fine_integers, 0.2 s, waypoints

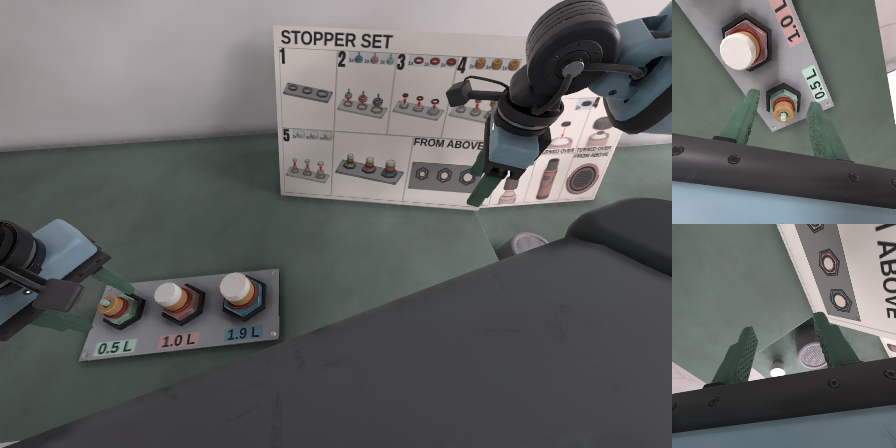R 377 -349 119, 0 0 -100, 78 -63 0, 60. L 379 234 102, 0 0 -100, -57 82 0, 50. Base. Camera 175 -24 460, 51 -18 -84, -34 -94 0
37679,-34899,11871,-28306,-13536,-18,5995,37851,23354,10215,-9447,29951,-36,5026,0,0,0

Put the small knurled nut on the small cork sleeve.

37660,-34919,11901,-28308,-13537,-19,5995,37901,24080,10315,-11767,29116,-35,5026,-1,2,-1
